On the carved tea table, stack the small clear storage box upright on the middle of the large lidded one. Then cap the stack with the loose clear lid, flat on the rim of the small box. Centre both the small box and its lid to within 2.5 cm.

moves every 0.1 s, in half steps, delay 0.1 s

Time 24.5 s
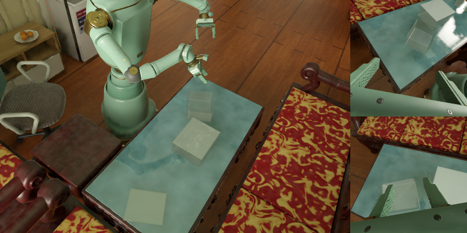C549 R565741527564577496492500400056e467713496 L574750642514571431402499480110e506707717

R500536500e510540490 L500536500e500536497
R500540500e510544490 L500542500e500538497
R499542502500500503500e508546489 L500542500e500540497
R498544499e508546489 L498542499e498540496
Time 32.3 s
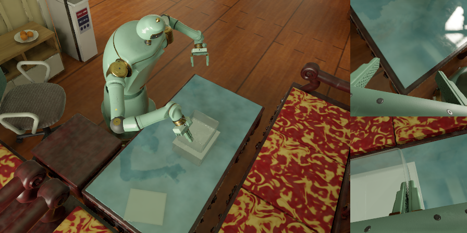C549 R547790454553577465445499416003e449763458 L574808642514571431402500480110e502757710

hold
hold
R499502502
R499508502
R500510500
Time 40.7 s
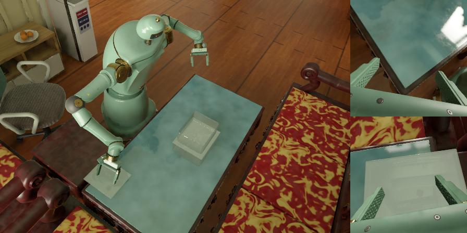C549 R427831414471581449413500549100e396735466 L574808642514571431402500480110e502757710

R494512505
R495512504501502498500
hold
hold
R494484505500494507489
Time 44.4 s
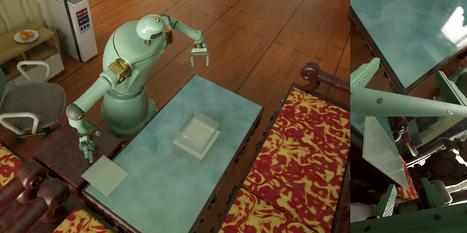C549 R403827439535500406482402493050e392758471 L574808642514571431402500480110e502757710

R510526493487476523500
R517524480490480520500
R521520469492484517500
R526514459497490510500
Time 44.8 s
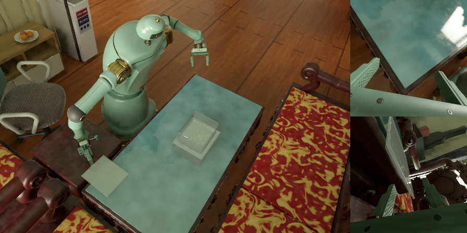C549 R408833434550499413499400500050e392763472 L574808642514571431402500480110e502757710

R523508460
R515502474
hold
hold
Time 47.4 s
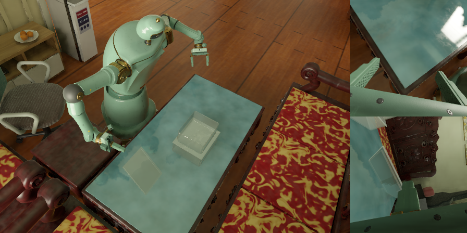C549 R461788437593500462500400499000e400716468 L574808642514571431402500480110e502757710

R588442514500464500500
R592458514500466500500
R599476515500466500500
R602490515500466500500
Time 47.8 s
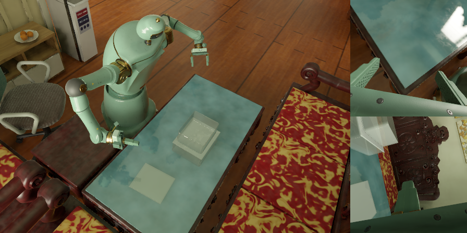C549 R483777441599500490500400499000e404712467 L574808642514571431402500480110e502757710

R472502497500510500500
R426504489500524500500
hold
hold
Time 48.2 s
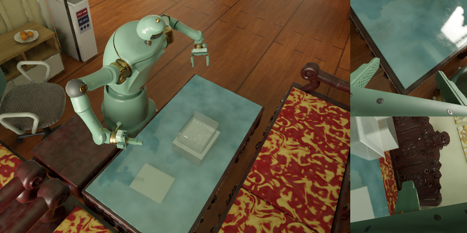C549 R479777440599500486499400500000e403712468 L574808642514571431402500480110e502757710

hold
R504506491510510493514
R510514480521522489527
R511518476525526487500
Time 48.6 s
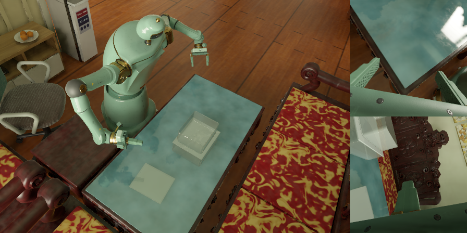C549 R481778439598497481496400494018e402715467 L574808642514571431402500480110e502757710

R508518476525526487514
R508518476522524487500
R510518477525524487514
R510518477525524487500
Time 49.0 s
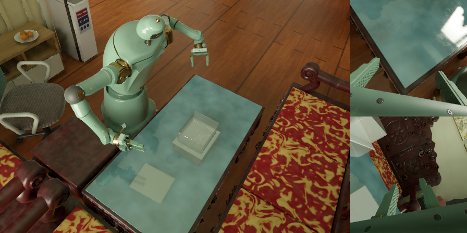C549 R483782433592493462484404478054e399724466 L574808642514571431402500480110e502757710

R510520477525526487513
R509520479524526488500
R509520479524524488513
R507520478526524489500
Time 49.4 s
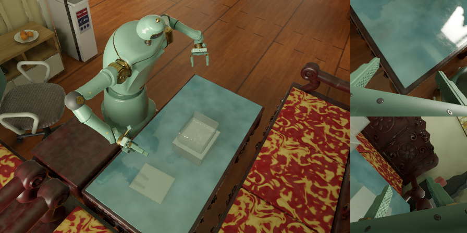C549 R485787428583494444469412465080e398733465 L574808642514571431402500480110e502757710

R508522476528524489514
R509522479527524491500
R507522480527524491506
R507520480527522491500
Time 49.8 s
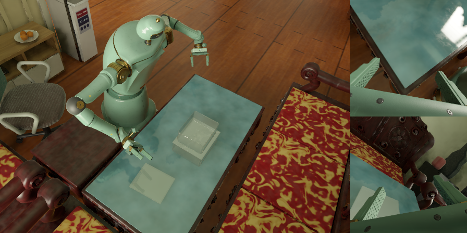C549 R488792423569501428453425454101e398741464 L574808642514571431402500480110e502757710

R507522480529522492500
R509524482530522493500
R508524483530520493500
R508522483529520495500
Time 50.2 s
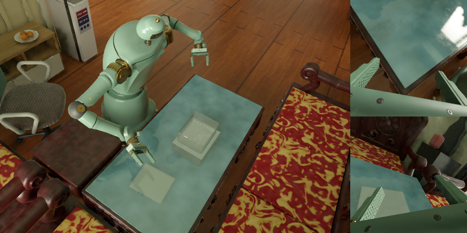C549 R489797419559513420443437448101e399747464 L574808642514571431402500480110e502757710

R508524483531520496500
R508522483532520494500
R506522485531520496500
R506522485531518496500
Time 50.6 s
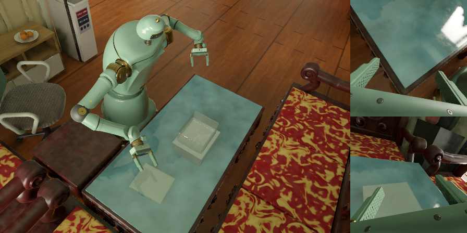C549 R491802415547530417432452444101e402753463 L574808642514571431402500480110e502757710

R508524486532518497500
R508524486534518495500
R508524489534518495500
R507524488532518497500
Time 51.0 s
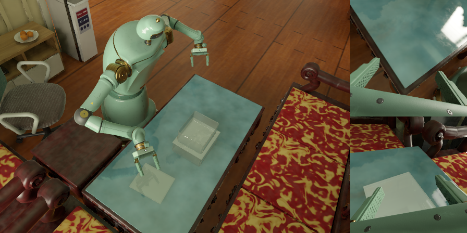C549 R493808412537549421423469445101e405758463 L574808642514571431402500480110e502757710

R507526488531518496500
R507528490531518496500
R507530490532518497500
R506532492534518495500
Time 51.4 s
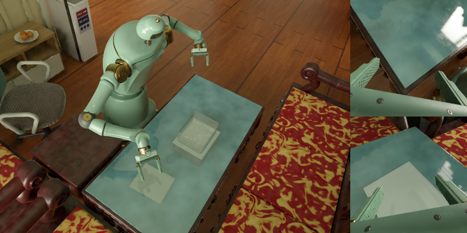C549 R495815409527568432414485451101e411763462 L574808642514571431402500480110e502757710

R505538494532520494500
R504550498529520495500
R502558501526520495500
R498538503515514496500
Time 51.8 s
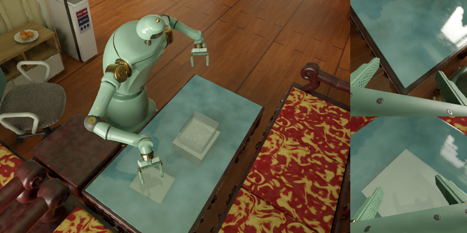C549 R496824408522580444408497461101e417770462 L574808642514571431402500480110e502757710

hold
hold
hold
R500502500
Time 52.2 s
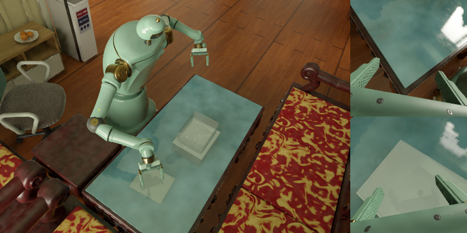C549 R495828408520582446406500465101e417770462 L574808642514571431402500480110e502757710

R500512500
R500524500
R500522500
R500514500
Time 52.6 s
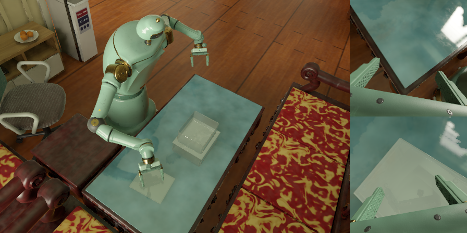C549 R495831408520582446406500465101e418772463 L574808642514571431402500480110e502757710

R499510502
hold
R489510504
R476510505503498500500
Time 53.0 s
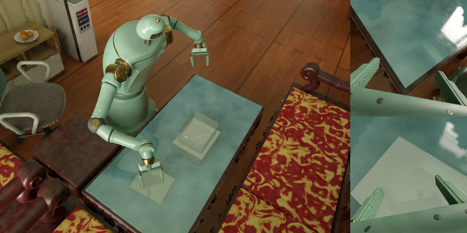C549 R495831408520581445406499465101e418772463 L574808642514571431402500480110e502757710

R462510507
R450510510
R436510512503498500500
R426512514
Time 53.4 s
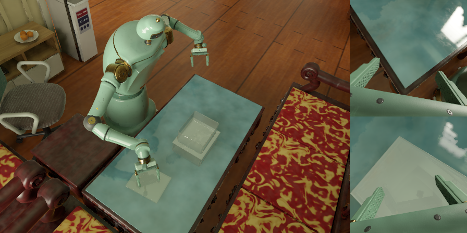C549 R487831410521581445407499464101e409764463 L574808642514571431402500480110e502757710

R421510515503498500500
R421512515504498501500
R421512515504496501500
R422512516
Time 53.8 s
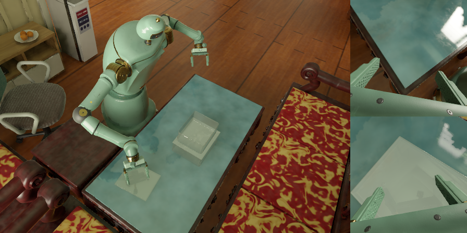C549 R471831412522581446408499461100e400747464 L574808642514571431402500480110e502757710

R422512516504498501500
R420512517504498501500
R417512517
R418512518504498501500
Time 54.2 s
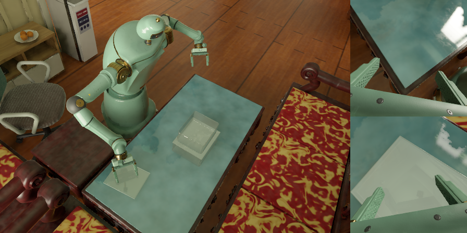C549 R455831415524581446409499459101e398731465 L574808642514571431402500480110e502757710

R420510517
R421510515504498501500
R421510515503498500500
R425510516503498500500
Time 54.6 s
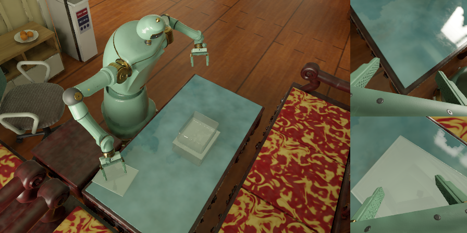C549 R439831418525581447410499456101e394724469 L574808642514571431402500480110e502757710

R452510511
R481510505
hold
hold
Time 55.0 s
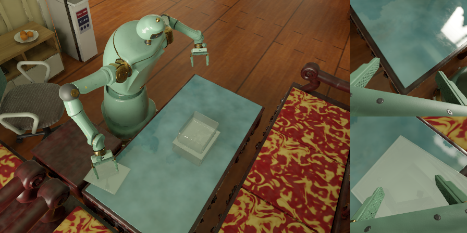C549 R432831419526581447411499455101e392723471 L574808642514571431402500480110e502757710

R493484502494496505489
R489460502483490512481
R482458504475488516500
R474476508472488517494
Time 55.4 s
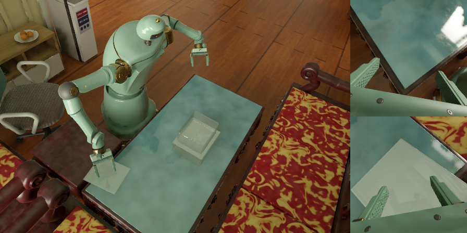C549 R430826419523578442413490452082e391718473 L574808641514571431402500480110e502757710

R471488508471488518500
R470492510470488520494
R468492513470488520500e489514504
R469492511471488518493
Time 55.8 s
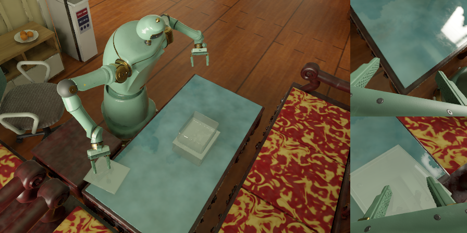C549 R422823422519565426422464449070e389719474 L574808642514571431402500480110e502757710

R469492511471486518500
R470494510471486518494
R472494511470486517500
R472496511470484517494
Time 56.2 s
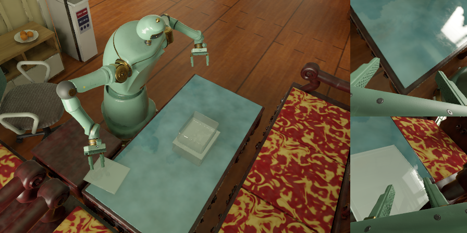C549 R417821424519552417432446450057e388723474 L574808642514571431402500480110e502757710

R473496512472482517500
R473498512472482517500
R476500512472480514500
R478500513472478514500
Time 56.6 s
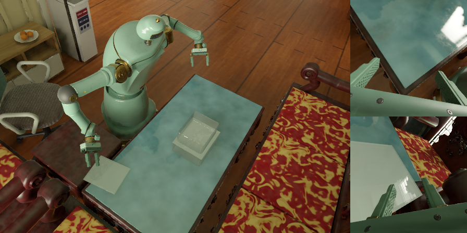C549 R411820427526536410447428455051e389730472 L574808642514571431402500480110e502757710

R478502513474478515500
R479504514475476513500
R482506514479474511500
R482508514479472511500
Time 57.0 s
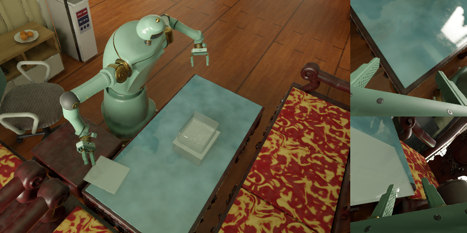C549 R407821430540522411463415462051e391738469 L574808642514571431402500480110e502757710

R482508514479472511500
R485510514479472511500
R486512512478472513500
R489514512478474513500
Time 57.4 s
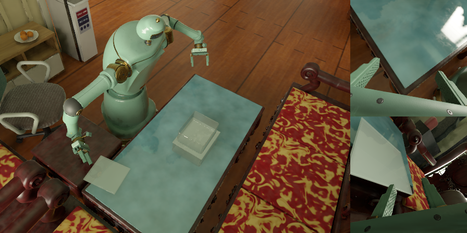C549 R403823433557513419478407470051e393749468 L574808642514571431402500480110e502757710

R492516511477476510500
R494520508476476512500e502558511
R502526501473478512500e501558516
R508528499473480512500e506558515
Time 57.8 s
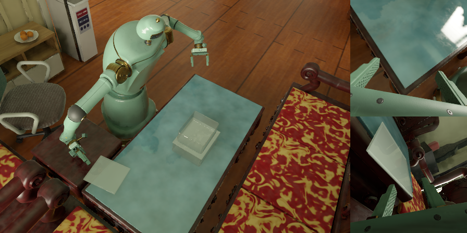C549 R402827435571506430492402484051e394761470 L574808642514571431402500480110e502757710

R524528488477482510500e510548510
R534522478481488508500e511532506
R539514472488494506500
R537508471
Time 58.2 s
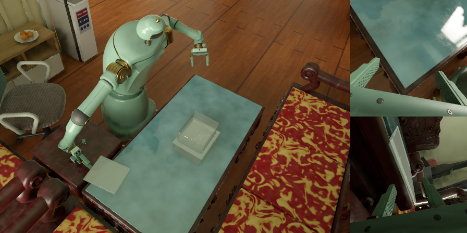C549 R408833432579500438499400500051e397769471 L574808642514571431402500480110e502757710

R525504481
hold
hold
hold
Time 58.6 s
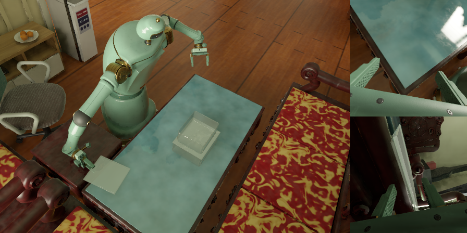C549 R412834428579500439500400501051e398769470 L574808642514571431402500480110e502757710

R500500500500500500460
R500500500500500500460
R500498500500500500464
hold
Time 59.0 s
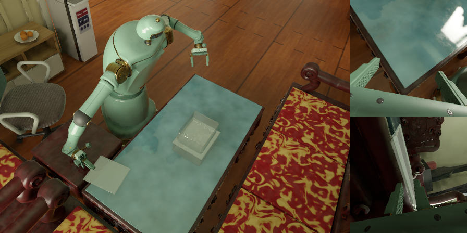C549 R412834428579500439500400501009e398768470 L574808642514571431402500480110e502757710

R500494500
R508468496500498500500
R523440490500492500500
R552432481501484498500
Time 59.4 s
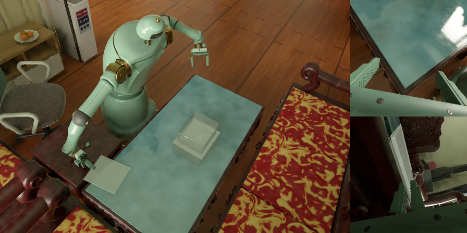C549 R414827427580500440500400500009e397761468 L574808642514571431402500480110e502757710

R576438472500478500500
R590440468498474499500
R590442468498472499500
R590442468500474500500
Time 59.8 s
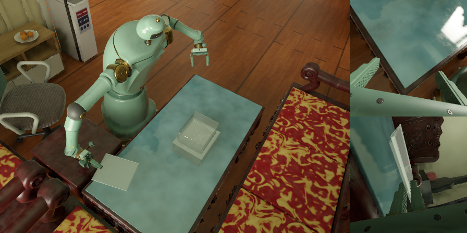C549 R430816422588500453500400500009e394747467 L574808642514571431402500480110e502757710

R591442469500474500500
R592440472500474500500
R591440476498474499500
R593438483498472499500
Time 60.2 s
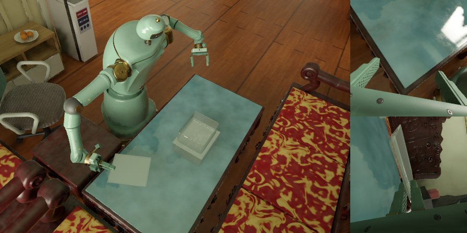C549 R449805415596500471500400500009e393742468 L574808642514571431402500480110e502757710

R593438490500472500500
R592436497500472500500
R594434501498472499500
R593436503498472499500
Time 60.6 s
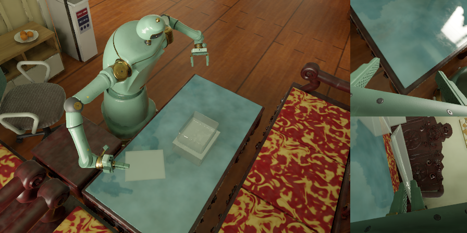C549 R470792414600500491500400500009e395742466 L574808642514571431402500480110e502757710

R592438504500472500500
R591442509500472500500
R595448514501470498500
R598466527501470498500
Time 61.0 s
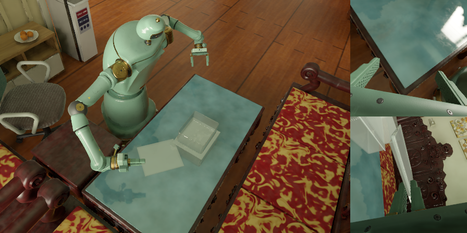C549 R490779415599500513500400500009e403747462 L574808642514571431402500480110e502757710

R601482539498470499500
R599492548498468499500e579530475
R597498554501468498500
R592498560501470498500
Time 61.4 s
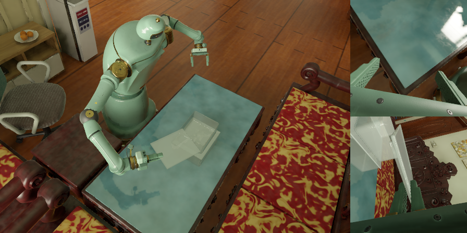C549 R512776424593500537500400500009e420754457 L574808642514571431402500480110e502757710

R586500565500470500500
R585500570500470500500
R581502572500472500500e582500494
R567508564500476500500e574494498
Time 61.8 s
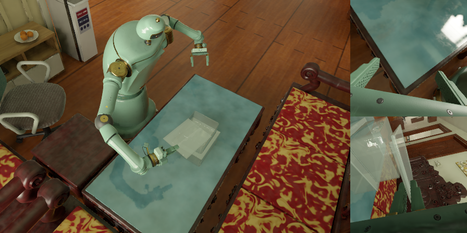C549 R533777441581500559500400500009e438757455 L574808642514571431402500480110e502757710

R553512553500482500500e560502503
R542518544500486500500e551510506
R532518537500488500500e542510507
R517512523e525504504
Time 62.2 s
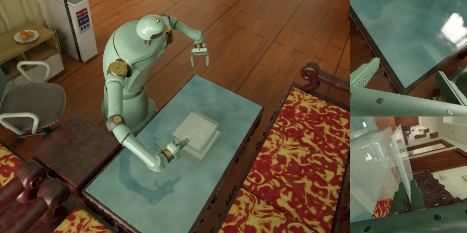C549 R542781450574500567500400500009e449758456 L574808642514571431402500480110e502757710

hold
hold
hold
R502510501
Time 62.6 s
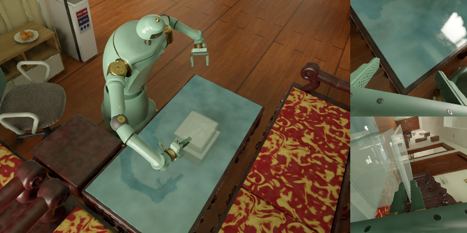C549 R544782452573500569500400500009e450758457 L574808642514571431402500480110e502757710

R504520505
R502520504
R500512503500500500519
R500504500
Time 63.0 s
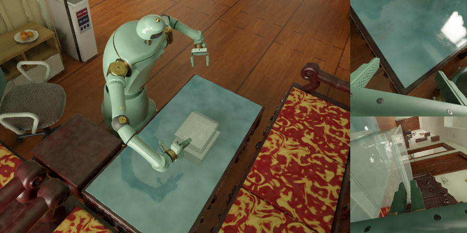C549 R544786452573500569500400500020e452760457 L574808642514571431402500480110e502757710

hold
hold
R496500499
R490500487
